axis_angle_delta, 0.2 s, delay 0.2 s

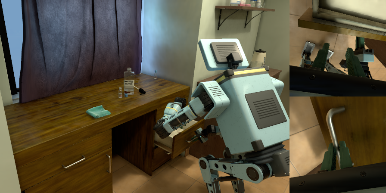R 464 -1 397, 66 24 -71, 67 24 71, 10. L 436 144 574, -1 -22 -97, 35 -91 21, 36. Base. Camera -803 1140 1399, 83 -43 -36, -45 -89 4

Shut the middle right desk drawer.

right position: 3.7 1.3 -0.2; rotation: 0.54 0.04 -0.84 0.3; gripper: 0.0
left position: 0.1 0.0 0.0
base: 0.0 0.0 0.0
